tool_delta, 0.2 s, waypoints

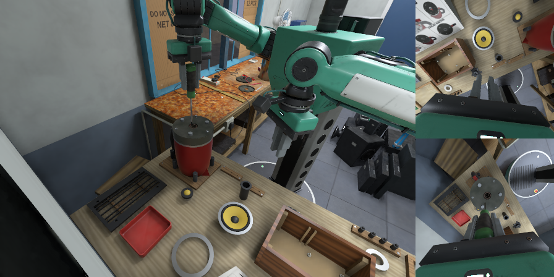R -45 217 547, 0 100 0, 89 0 45, 29. L 189 305 361, 0 100 0, -26 0 97, 15. Base. Camera 602, 2 61 79, 100 -4 0

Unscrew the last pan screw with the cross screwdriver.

R506494499500500548471 L500500500 B500500500
